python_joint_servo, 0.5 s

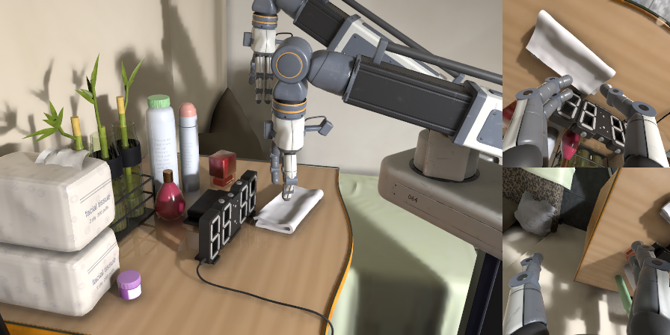R joints 57 120 77 0 -114 -124, 300 -554 185, 6 -8 -99, 39 92 -6, 126, tips 0 -75 146, 12 74 147, -12 74 147. L joints -45 104 162 6 -102 -70, 440 -250 82, -4 -9 -100, 44 89 -10, 39, tips 0 29 146, 12 -28 147, -12 -28 147. Torso joints 673. Camera 929 377 476, -50 -76 -41, -84 55 1
right.servo_j([0.992, 2.088, 0.077, 0.001, -1.986, -2.166])
right.gripper.move(0.126)
right.move_thumb(0.000, -0.075, 0.146)
right.move_index(0.012, 0.074, 0.147)
right.move_middle(-0.012, 0.074, 0.147)
left.servo_j([-0.782, 1.819, 0.162, 0.096, -1.785, -1.221])
left.gripper.move(0.039)
left.move_thumb(0.000, 0.029, 0.146)
left.move_index(0.012, -0.028, 0.147)
left.move_middle(-0.012, -0.028, 0.147)
torso.move(0.673)

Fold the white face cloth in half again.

left.servo_j([-0.727, 1.777, 0.177, 0.124, -1.807, -1.803])
left.gripper.move(0.040)
left.move_middle(-0.012, -0.027, 0.146)
